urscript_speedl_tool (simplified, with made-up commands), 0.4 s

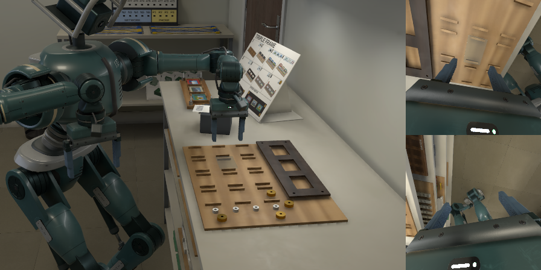R -259 573 1127, 0 100 0, -84 0 -55, 110. L 92 611 1431, 0 100 1, -99 0 -15, 72. Base. Camera 1513, 1 39 92, 100 -3 0

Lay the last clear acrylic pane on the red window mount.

right: speedl(in_tool([0.000, 0.000, 0.000, 0.00, 0.00, 0.00]), a=5)
right: rq_move(0)
left: speedl(in_tool([0.026, 0.005, 0.110, 0.00, 0.00, 0.00]), a=5)
left: rq_move(88)
set_base([0.000, 0.000, 0.000])
